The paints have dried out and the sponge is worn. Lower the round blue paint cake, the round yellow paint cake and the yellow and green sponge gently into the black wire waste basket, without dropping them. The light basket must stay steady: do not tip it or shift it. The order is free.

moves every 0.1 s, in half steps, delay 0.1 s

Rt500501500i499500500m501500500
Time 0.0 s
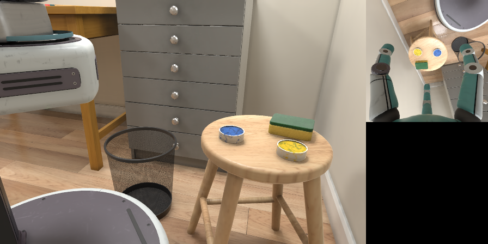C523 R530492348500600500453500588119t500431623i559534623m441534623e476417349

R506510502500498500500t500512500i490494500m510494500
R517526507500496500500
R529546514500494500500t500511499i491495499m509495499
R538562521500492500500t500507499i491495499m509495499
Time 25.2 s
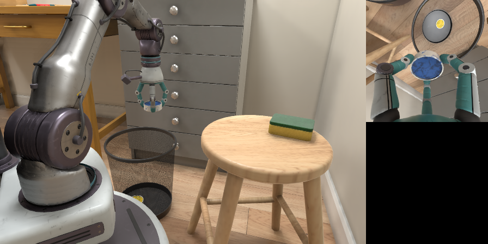C523 R477574446500600499494501600051t500467623i528516622m472516623e461495396

R480602526502540500500
R484604521502538500500
R489606515502538500500
R491608509502538500500
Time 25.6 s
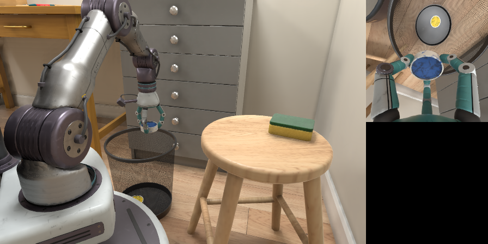C523 R474593450500600499518501598051t500467623i528516622m472516623e461502404

R494610506502536500500
R498610504502526500500
R500612502502516500500
R500612500502508500500i478486490m522488491
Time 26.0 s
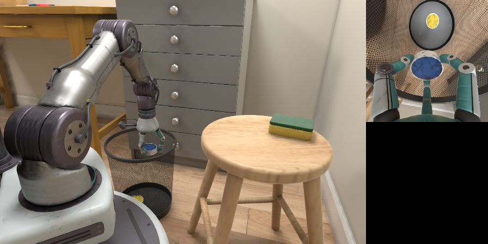C523 R473619451500600499540501592051t500467623i528516622m472516623e463520414

R500612500i478486490
R502612500i478486490
R502612498i478486490
R502612498i477486490
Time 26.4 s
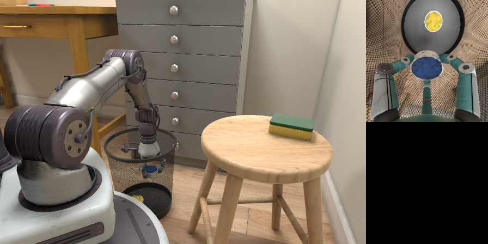C523 R473643451500600499542501591051t500467623i528516622m472516623e464539420

R502610500i477486490
R500604500i478486490
R500594500i478486490
R500578500i478485490
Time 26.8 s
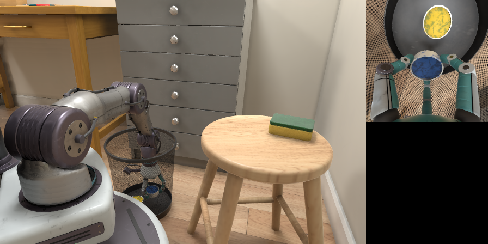C523 R473665452500600499542501591051t500467623i528516622m472516623e464561420

R502564500i478485490
R502546500i478485490
R502532498i478485490
R500514498i478485490
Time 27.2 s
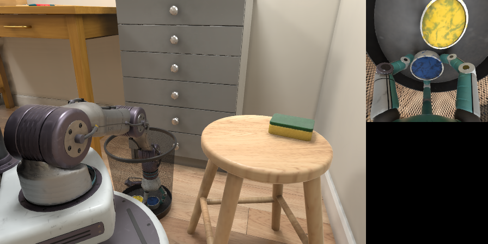C523 R473675451500600500541500591051t500467623i528516622m472516623e464574417

R500504500i478485490
Ri478485490
Ri478485490
Rt500514496i483489494m517491494
Rt500505499i494496499m506497499
Rt500499500i501500500m499500500
Rt500497500i502501500m497501500
Rt500495500i504502500m496502500
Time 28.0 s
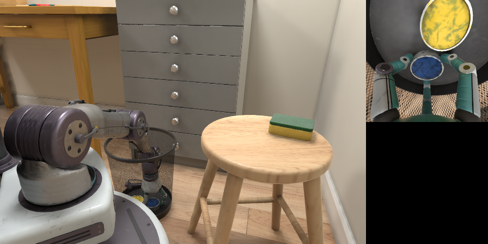C523 R473676452500600500541500591055t500465623i530517623m470517623e464574416

Rt500489500i509505500m491505500
Rt500491500
Rt500495500
Ri502501500m498501500
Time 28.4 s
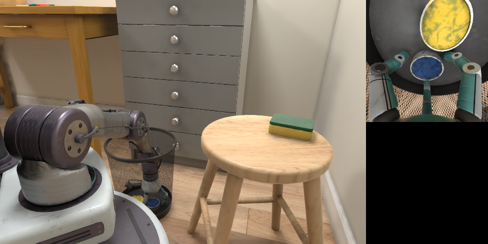C523 R473676452500600500541500591074t500456623i537522623m463522623e464575416

hold
R500496500
R500480500
R500458498
R500430498
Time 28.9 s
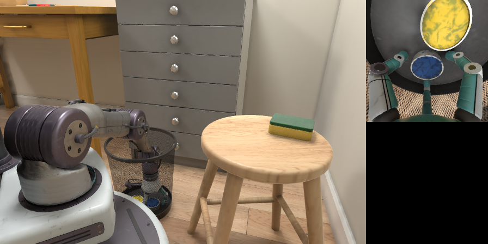C523 R473675452500600500541500591074t500456623i538522623m462522623e464573417

R500408500
R500392500
R500386500
R500384500
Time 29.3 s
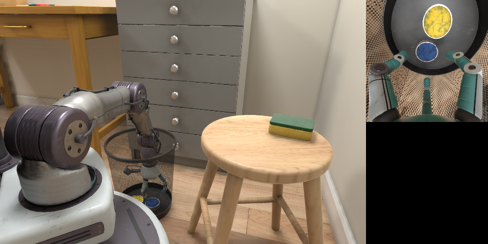C523 R473654452500600501541499591074t500456623i538522623m462522623e465546420

R498384498
R498384498
R500386500
R502386500498502500500
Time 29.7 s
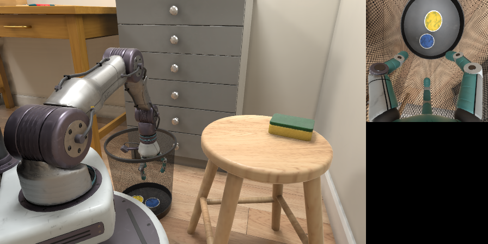C523 R473631451500600501541499591074t500456623i538522623m462522623e464525417

R502386498500508500500
R502386496500516500500
R504386494502526500500
R508384495502532500500
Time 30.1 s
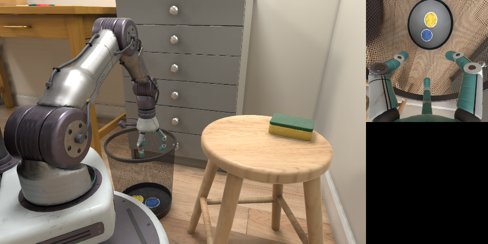C523 R473607451500600501548499588074t500456623i538522623m462522623e462509408

R513386493504534500500
R519388489504534500500
R523388484504534500500
R530390478504536500500
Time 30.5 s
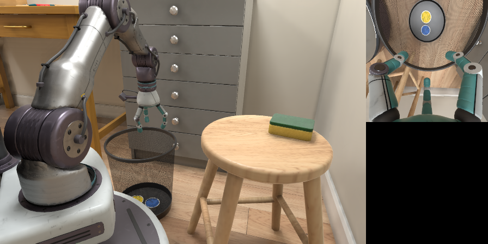C523 R476583449502600505568496573074t500456623i538522623m462522623e461496398

R536394475504536500500
R549402470504534500500
R557410464504534500500
R568422455504534500500
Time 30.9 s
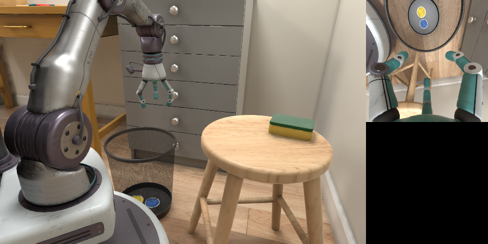C523 R484562444503600507584493553074t500456623i538522623m462522623e462489387

R578434448504534500500
R587450443504534500500
R591464439504534498500
R595480435504536498500
